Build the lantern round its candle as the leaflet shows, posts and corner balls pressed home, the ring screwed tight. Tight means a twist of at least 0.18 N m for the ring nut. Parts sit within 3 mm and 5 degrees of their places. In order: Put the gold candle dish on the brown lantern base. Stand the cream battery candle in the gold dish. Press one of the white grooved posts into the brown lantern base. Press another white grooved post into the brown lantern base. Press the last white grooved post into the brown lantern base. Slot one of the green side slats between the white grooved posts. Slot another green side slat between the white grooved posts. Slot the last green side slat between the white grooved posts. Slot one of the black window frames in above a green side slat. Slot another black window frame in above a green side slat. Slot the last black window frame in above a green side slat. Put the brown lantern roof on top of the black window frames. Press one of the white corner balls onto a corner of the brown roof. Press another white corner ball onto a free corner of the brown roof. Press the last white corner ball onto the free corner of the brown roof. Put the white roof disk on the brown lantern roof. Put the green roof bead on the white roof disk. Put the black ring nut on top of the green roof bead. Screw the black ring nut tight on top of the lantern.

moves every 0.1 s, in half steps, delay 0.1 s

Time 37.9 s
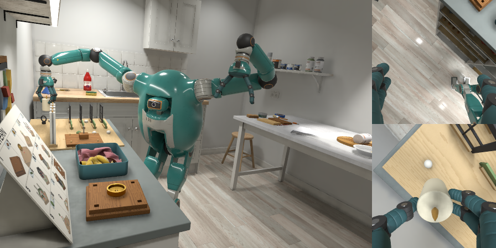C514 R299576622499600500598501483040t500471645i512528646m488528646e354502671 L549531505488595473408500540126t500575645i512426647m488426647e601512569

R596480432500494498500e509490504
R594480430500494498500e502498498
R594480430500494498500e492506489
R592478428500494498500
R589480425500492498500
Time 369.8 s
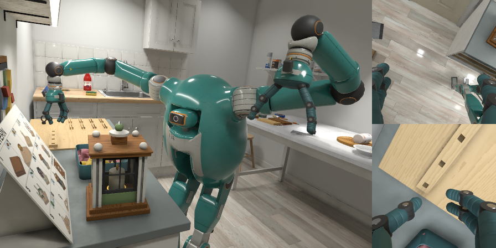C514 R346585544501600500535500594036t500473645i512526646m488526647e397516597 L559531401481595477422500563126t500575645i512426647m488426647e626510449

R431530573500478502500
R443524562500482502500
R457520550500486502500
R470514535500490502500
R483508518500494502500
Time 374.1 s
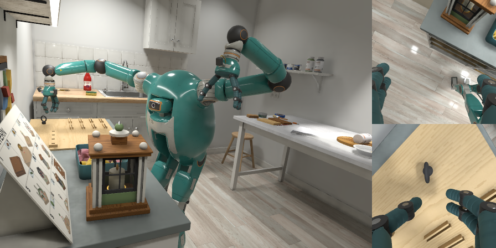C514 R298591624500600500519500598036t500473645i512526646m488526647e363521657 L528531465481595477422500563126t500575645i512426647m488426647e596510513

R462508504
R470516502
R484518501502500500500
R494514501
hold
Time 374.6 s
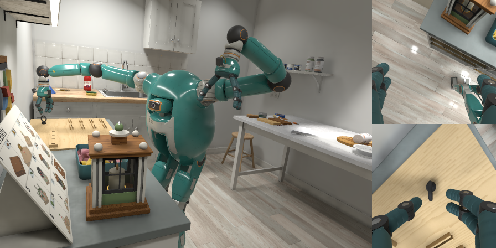C514 R290594624501600500519500598036t500473645i512526646m488526647e360527650 L528531465481595477422500563126t500575645i512426647m488426647e596510513

R500502500
hold
hold
R499508496
R496518493
R496530491
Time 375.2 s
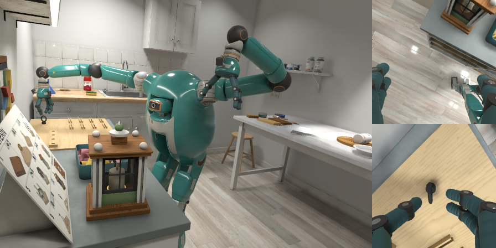C514 R290597624500600500519500598036t500473645i512526646m488526647e359528649 L528531465481595477422500563126t500575645i512426647m488426647e596510513

R498540492
R499544494
R500544498
R500536500
R500524500
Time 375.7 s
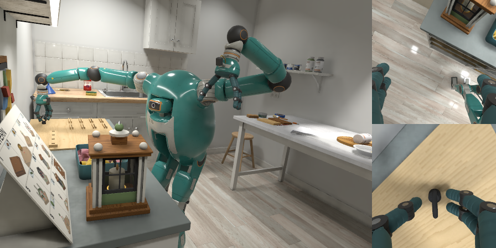C514 R289607623500600500520499598036t500473645i512526646m488526647e358533647 L528531465481595477422500563126t500575645i512426647m488426647e596510513

R500512500
hold
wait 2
Rt500505500i500496500m500495500
hold
Rm500495500
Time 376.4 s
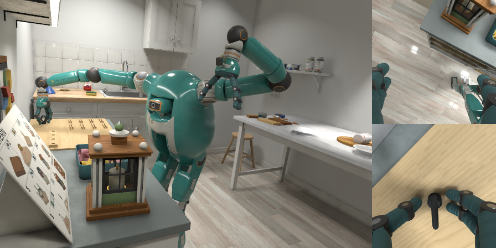C514 R289609623500600500519500598032t500475645i512524646m488524647e358534646 L528531465481595477422500563126t500575645i512426647m488426647e596510513

Rt500505500i500496500m500495500
Rt500504500i500496500m500495500
Rt500504500m500495500
Rt500504500i500496500m500495500
Rt500504500i500496500m500495500
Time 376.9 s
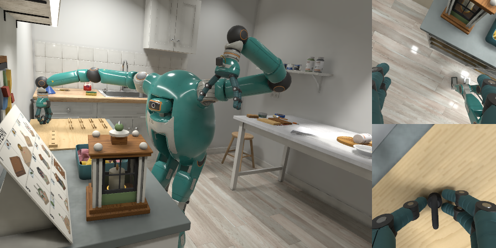C514 R289609622500600500519500598019t500482645i512519646m488517647e358534646 L528531465481595477422500563126t500575645i512426647m488426647e596510513

Rt500505500m500495500
Rt500499500i500496501m500500499
Ri500496500m500500499
Rt500504498i500499499m500495498
Rt500511496i500496498m500491498
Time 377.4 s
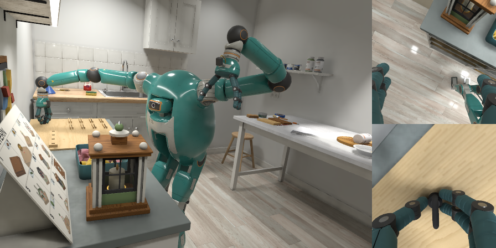C514 R289609623500600500519500598016t500482646i512515647m488516646e358534646 L528531465481595477422500563126t500575645i512426647m488426647e596510513

Rt500514495i500495497m500490497
R500494500t500512496i500494498
R500486500
R503470495498496500500i500493497m500490496
R512454487498492500500
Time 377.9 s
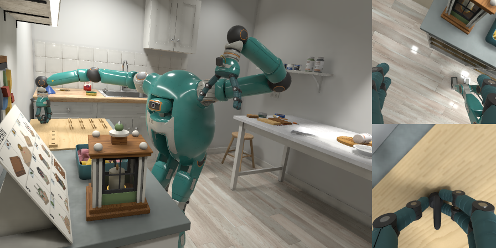C514 R289607622500600500519500598013t500485645i512515646m488514647e358532647 L528531465481595477422500563126t500575645i512426647m488426647e596510513

R527446470500480500500i500492497
R549448447500464500500
R563456428500454500500t500512495m500489496
R570460421500448500500i500492497
R573462418500444498500t500513495i500491497m500488496
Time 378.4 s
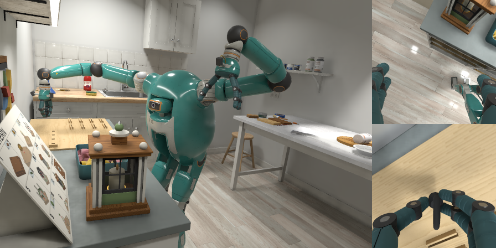C514 R301594609499600500489500599012t500485645i512515646m488514647e361523653 L528531465481595477422500563126t500575645i512426647m488426647e596510513

R573462418500444498500t500514494i500490497m500487495
R573460418500446498500
R573460418500446498500e496486480
R571460418500446500500
R575458417500444500500
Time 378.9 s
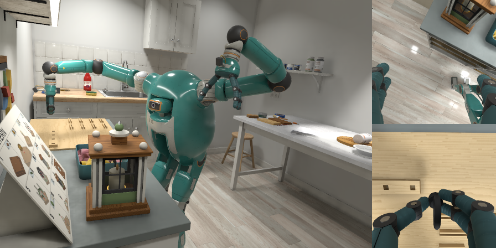C514 R321583587500600500441500581012t500485645i512515646m488514647e361520649 L528531465481595477422500563126t500575645i512426647m488426647e596510513

R575460417500444498500
R571460418500446498500
R571460418500446498500
R571460418500446500500
R571460418500446500500
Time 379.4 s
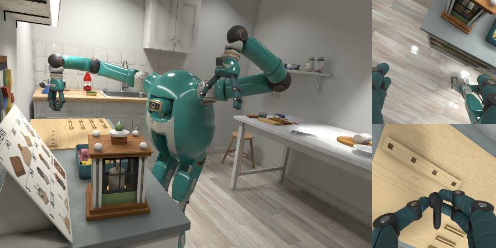C514 R341572564500600500408500540012t500485645i512515646m488514647e357520635 L528531465481595477422500563126t500575645i512426647m488426647e596510513

R573460418500446498500e497494425
R574460420500446498500e502488420
R573460418500444500500
R573458418500444500500
R571460418500446500500
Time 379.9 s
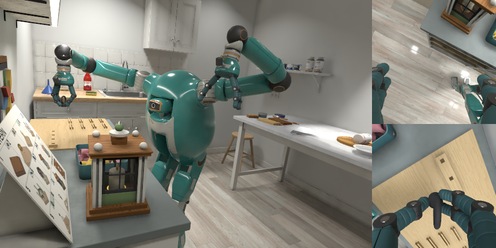C514 R361560542500600500401500488012t500485645i512515646m488514647e359518612 L528531465481595477422500563126t500575645i512426647m488426647e596510513

R571460418498446500500e529470411
R573460416498446500500e537462413
R573460418500446500500e546464413
R575464417500444500500e552464416
R572462420498446500500e557468419
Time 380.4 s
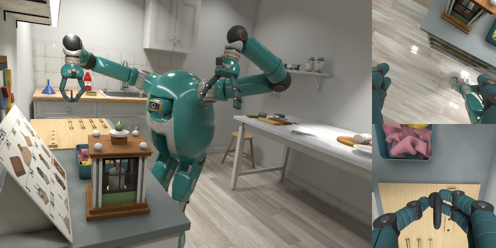C514 R381550519500600500420500440012t500485645i512515646m488514647e370509588 L528531465481595477422500563126t500575645i512426647m488426647e596510513

R568462423498448500500e563474420
R561464430500454500500e568468433
R551472441500462500500e565470446
R536480458498472500500
R523486475498482500500t500509496i500493497m500490496
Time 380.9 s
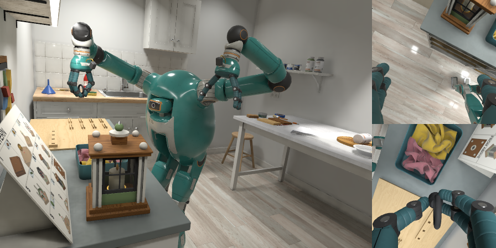C514 R398541500500600500452500412012t500485645i512515646m488514647e386502571 L528531465481595477422500563126t500575645i512426647m488426647e596510513

R510494488500490500500t500509497
R503496495
hold
hold
hold
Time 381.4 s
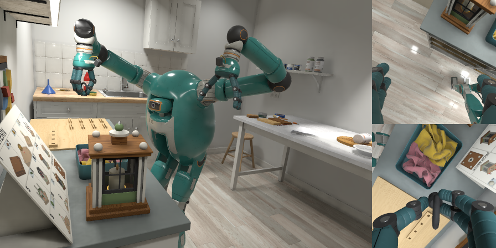C514 R400539498500600500458500409012t500484646i512514646m488513646e389502569 L528531465481595477422500563126t500575645i512426647m488426647e596510513

B501502501
B504506505
B508512511
B512518518
B516524523
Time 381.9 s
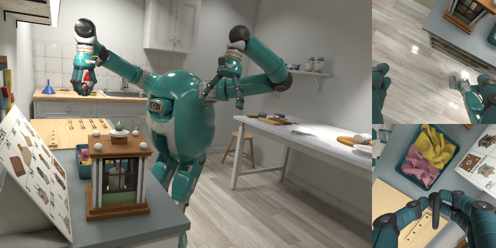C514 R403539492500600500460500408012t500484646i512514646m488513646e391502560 L532531462482595476421500561126t500575645i512426647m488426647e600510511

B518528526
B520532529
B522534532
R502500498 B523535534
B523535534
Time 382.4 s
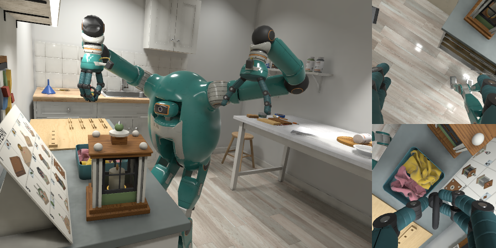C514 R425539461500600500471500404012t500484646i512514646m488513646e404502530 L557531447485595474414500551126t500575645i512426647m488426647e616510504

B522535533
Ri500494498 B520532530
B518528527
B516524523
B512519518
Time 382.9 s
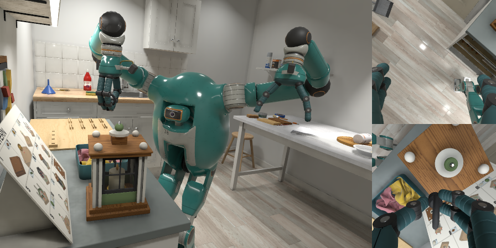C514 R446539437500600500481500402012t500484646i512514646m488513646e419502502 L578531437487595473409500542126t500575645i512426647m488426647e633510500

B509513512
B505507506
hold
hold
hold
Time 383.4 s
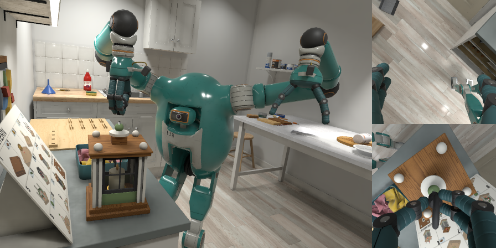C514 R453539430500600500484500401012t500484646i512514646m488513646e422502496 L585531434488595473408500539126t500575645i512426647m488426647e636510499

hold
hold
hold
hold
hold
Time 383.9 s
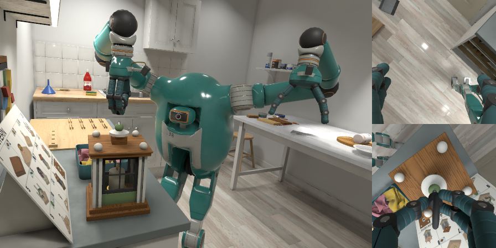C514 R452539431500600500484500401012t500484646i512514646m488513646e422502496 L585531435488595473408500539126t500575645i512426647m488426647e636510499

hold
R500504502498500498500
R498506502
R498508502
R500510500
R500512500
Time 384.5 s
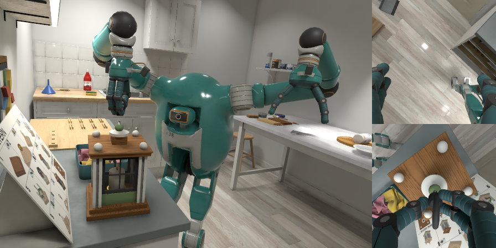C514 R452541431501600499484499401012t500484646i512514646m488513646e420503496 L585531435488595473408500539126t500575645i512426647m488426647e636510499

R500510500
R498510500
R500510500
R500510500
R500510500
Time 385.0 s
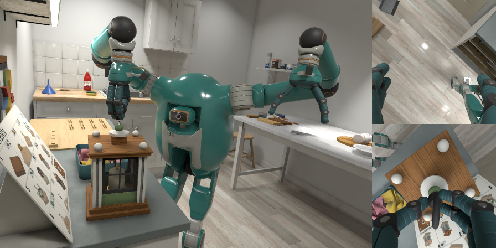C514 R452544431501600499484499401012t500484646i512514646m488513646e419504496 L585531435488595473408500539126t500575645i512426647m488426647e636510499

R500512500
R500512500
R500512500
R500510502
R500500500t500511496
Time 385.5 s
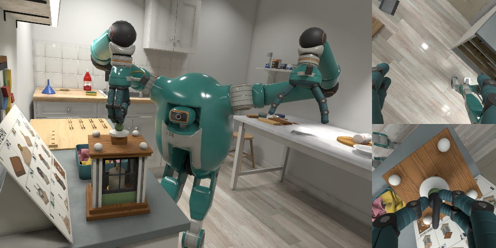C514 R452546431501600499484499401012t500485646i512514646m488513646e418505496 L585531435488595473408500539126t500575645i512426647m488426647e636510499

Rt500511495m500489496
hold
hold
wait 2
R500500502500522500500
R500502500500548500500
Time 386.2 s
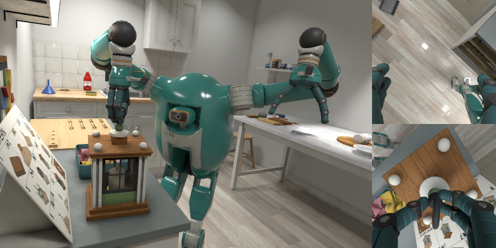C514 R452546431501600499483499402012t500485645i512515646m488513646e418505496 L585531435488595473408500539126t500575645i512426647m488426647e636510499

R502502500502574500500
R502500500502594498500
R502500498502602498500t500512495i500492497
R502500498500602500500
R502500498500602500500t500513495m500488495
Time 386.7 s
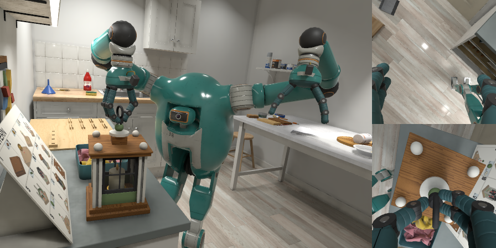C514 R453546431500600499413500451012t500485645i512514646m488513646e419503496 L585531435488595473408500539126t500575645i512426647m488426647e636510499

R500500498500604498500
R499500496502604498500
R499500496502604498500e507486503
R500502498500604500500i500492497
R500502498500602500500t500514494
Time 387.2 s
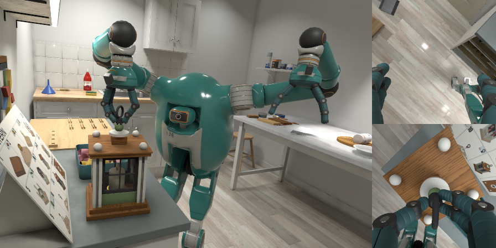C514 R453546430501600499407501536012t500485645i512514646m488513646e420500497 L585531435488595473408500539126t500575645i512426647m488426647e636510499

R498500498502602498500
R498500498502604498500
R498500498500604500500
R498500500500604500500
R496502501500604500500
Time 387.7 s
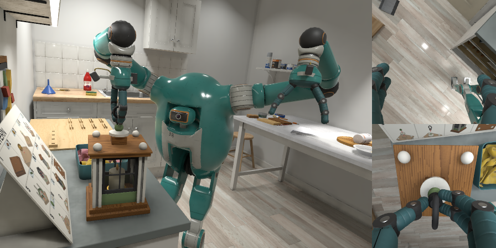C514 R452546430501600499477501597012t500485645i512514646m488513646e421498498 L585531435488595473408500539126t500575645i512426647m488426647e636510499

R496502501502604500500e506484507
R496502501502602498500
R496502503500604498500
R496502503500604500500
R496502503502604500500
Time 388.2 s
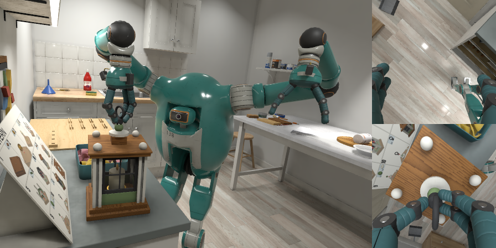C514 R452546430501600498568501573012t500485645i512514645m488513646e422494500 L585531435488595473408500539126t500575645i512426647m488426647e636510499

R498502502502604500500
R499502504502604500500
R499502504502602498500
R499502504502604498500
R501502504500604500500e512478508
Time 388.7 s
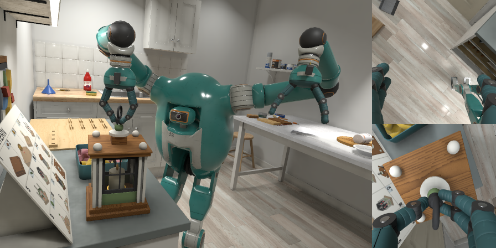C514 R451546431501600499599499485012t500485645i512514645m488513646e424491501 L585531434488595473408500539126t500575645i512426647m488426647e636510499

R501502504500596500500
R501500504502560500500
R500500502502522500500
hold
hold
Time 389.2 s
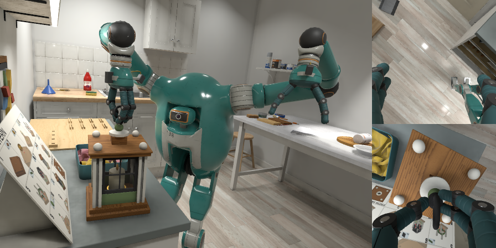C514 R452546431501600499575499434012t500485645i512514646m488513646e425488502 L585531434488595473408500539126t500575645i512426647m488426647e636510499

Rt500510496i500493498m500490496
R500502502500496500500t500504499i500498499m500497499
R500502502500488500500t500499500i500501500m500501500
R500500500500474500500t500498500i500502500m500502500
R500500500500444500500t500496500i500503500m500503500
R500500498500414502500t500496500i500504500m500504500
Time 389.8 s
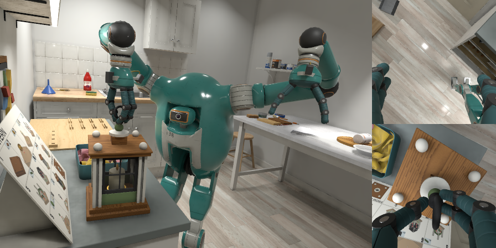C514 R451546431501600499585499447016t500483645i512517646m488516646e425489501 L585531435488595473408500539126t500575645i512426647m488426647e636510499

R498500498498398502500t500494500i500505500m500506500
R500500498498396500500m500506500
R500500498500396500500m500504500
R500500498500398502500
R502500498500396502500
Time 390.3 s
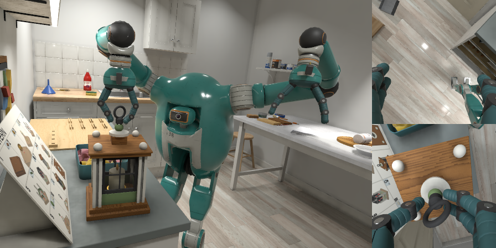C514 R451546431501600499593500538028t500477645i512522646m488523646e422494500 L585531435488595473408500539126t500575645i512426647m488426647e636510499

R502500498498396500500
R502500498498398500500
R502500498500396502500
R502500500500396502500e501506496
R502502500500396500500i500501501
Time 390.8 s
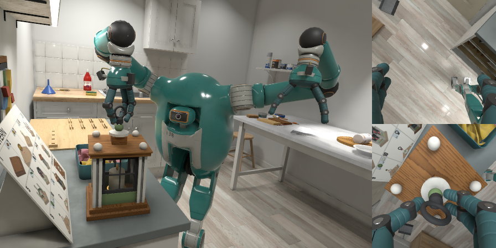C514 R452546430500600499520501598029t500477645i512522646m488523646e422497498 L585531435488595473408500539126t500575645i512426647m488426647e636510499

R502500500498398500500
R502500502498396500500
R502498502500396502500
R502500500500396502500
R502500502500398500500
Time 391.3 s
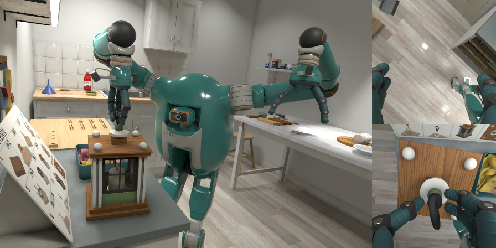C514 R452546430500600499430501572029t500477645i512523647m488523646e421500497 L585531435488595473408500539126t500575645i512426647m488426647e636510499

R500500502498396500500
R500500502498396500500
R500502502500396502500
R500500502500396502500e500504500
R500500502500396500500
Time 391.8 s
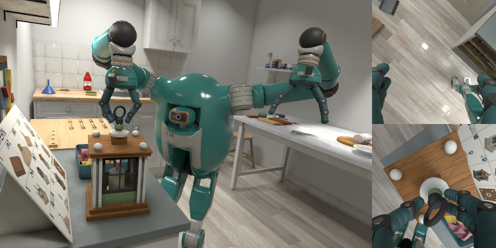C514 R453546430500600499402500482029t500477645i512523647m488523646e420503496 L585531435488595473408500539126t500575645i512426647m488426647e636510499

R500500502500396500500
R498504502500398500500
R498500500498398500500
R498500500498396500500
R498500502498396502500
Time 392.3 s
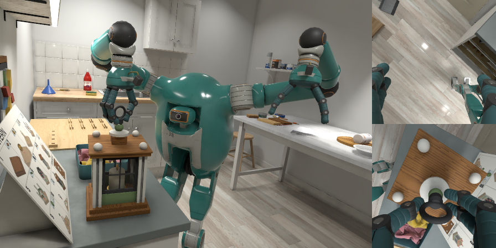C514 R452546431501600499459499409029t500477645i512523647m488523646e418506496 L585531435488595473408500539126t500575645i512426647m488426647e636510499

R498500502500404502500
R498500500500440500500
R500500498500478500500
hold
R500500500500500500500
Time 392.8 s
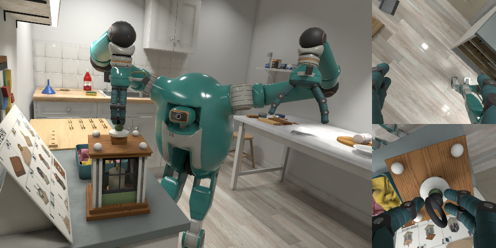C514 R452546431501600499515499401029t500477645i512523647m488523646e418507496 L585531435488595473408500539126t500575645i512426647m488426647e636510499

Rt500504500i500495500m500496500
Rt500505500i500494500
Ri500494500m500496500
Rt500505500i500494499m500496500
Rt500505500i500494499m500496500
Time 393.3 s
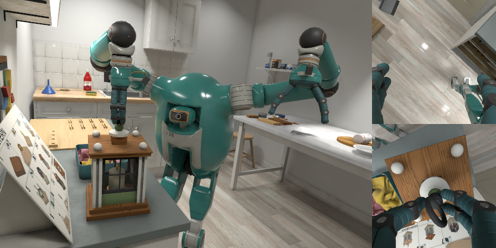C514 R452546431501600499515499401019t500482645i512517647m488519646e418507496 L585531435488595473408500539126t500575645i512426647m488426647e636510499

Rt500505500i500494500m500496500
Rt500499500i500500499m500496500
Rt500499500m500498500
R500502500t500507498i500495498m500497499
Rt500513495i500490497m500493497
R500500502500508500500m500492497
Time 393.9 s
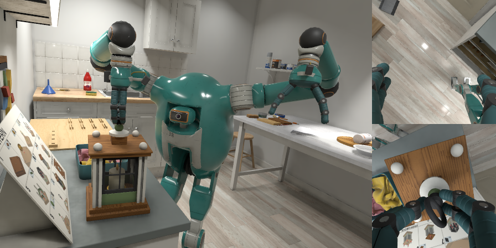C514 R452546431501600499515499401013t500485645i512515646m488515646e418507496 L585531435488595473408500539126t500575645i512426647m488426647e636510499

R500500500500544500500
R502500500502582500500t500510496i500491497e505488503
R502500500502602500500
R502500500500604500500
R502500498500606498500
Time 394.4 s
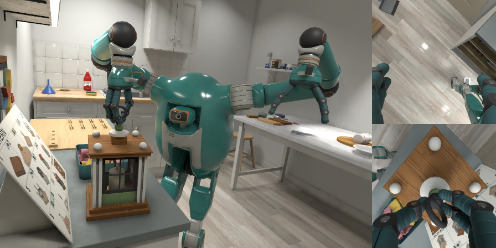C514 R453546431500600499446499416012t500485645i512514646m488515646e419504496 L585531435488595473408500539126t500575645i512426647m488426647e637510499

R502500498500606498500
R502500498502606498500
R500500498502606500500
R500500498500606500500
R500500498500606500500
